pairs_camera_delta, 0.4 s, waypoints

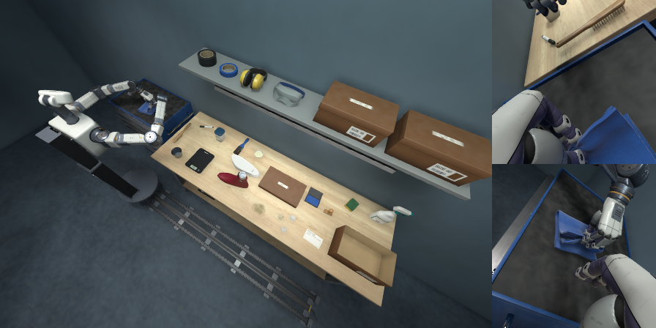R -737 -454 1526, -5 50 87, -74 -60 30, 96, tips 15 -12 123, 21 103 125, 4 106 125, -12 107 122, -27 102 104. L -914 -568 1689, -6 50 87, -95 -30 11, 2, tips 14 -34 126, 20 -50 126, 4 -52 127, -12 -48 122, -28 -49 110. Base. Camera 1342, 5 -50 -87

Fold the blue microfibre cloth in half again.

R: position x=+0 y=+0 z=+0 thumb thumb_x=+0 thumb_y=+0 thumb_z=+0 index index_x=+0 index_y=+4 index_z=-2 middle middle_x=+0 middle_y=+0 middle_z=+0 ring ring_x=+0 ring_y=+0 ring_z=+0 little little_x=+0 little_y=+3 little_z=-2 | L: position x=+0 y=+5 z=+8 rotation rx=+1.9 ry=-5.1 rz=+3.1 grip=-2 thumb thumb_x=+3 thumb_y=-19 thumb_z=-6 index index_x=-1 index_y=+11 index_z=-4 middle middle_x=+1 middle_y=+6 middle_z=-3 ring ring_x=+0 ring_y=+0 ring_z=+0 little little_x=+0 little_y=-1 little_z=+0 | base forward=+0 left=+0 turn_left=+0.0
